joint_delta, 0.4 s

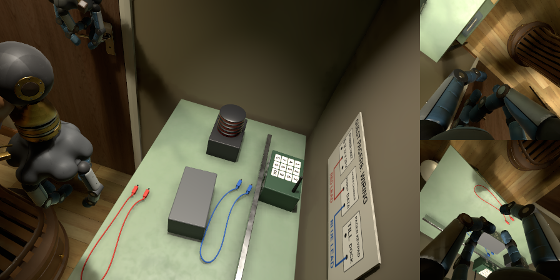R joints 25 56 -65 99 57 -116 -31, 674 -55 308, 0 0 -100, 0 100 0, 29, tips 0 2 161, 42 0 183, 0 50 184, -42 0 183. L joints -100 -66 103 137 82 -115 143, 455 370 383, 0 0 -100, 0 -100 0, 0, tips 0 -34 122, 22 0 179, 0 -42 179, -22 0 179. Torso joints 509. Base. Camera 979 -303 832, -10 69 -72, 95 27 13

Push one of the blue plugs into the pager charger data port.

R500500500500500499500473t500524475i485500497m500495497r515500497 L506509501503498507506500t500500500i500500500m500500500r500500500
